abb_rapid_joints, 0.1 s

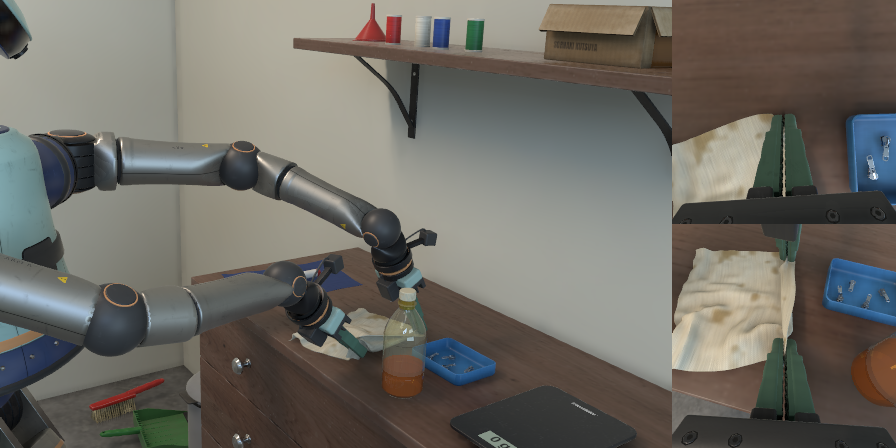R joints 68 -14 -80 49 -123 40 9, 555 237 26, 41 60 -69, 83 -56 0, 2. L joints 88 32 -107 52 -108 66 77, 646 379 19, 31 35 -89, 75 -66 0, 2. Torso joints 305. Camera 727 -935 581, -17 95 -28, 98 19 3
T_ROB_R: MoveAbsJ [67.7,-13.9,-80.5,48.9,-122.5,40.2,8.9], vmax, fine, tool0;
T_ROB_R: g_MoveTo 1.9;
T_ROB_L: MoveAbsJ [87.7,31.7,-107.5,51.9,-107.7,65.7,77.3], vmax, fine, tool0;
T_ROB_L: g_MoveTo 2.0;
Set_torso [304.9];

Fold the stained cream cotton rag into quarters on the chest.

T_ROB_R: MoveAbsJ [67.7,-13.8,-80.5,49.0,-122.7,40.2,9.2], vmax, fine, tool0;
T_ROB_R: g_MoveTo 0.0;
T_ROB_L: MoveAbsJ [87.5,31.3,-107.4,51.2,-107.6,65.5,77.1], vmax, fine, tool0;
T_ROB_L: g_MoveTo 0.0;
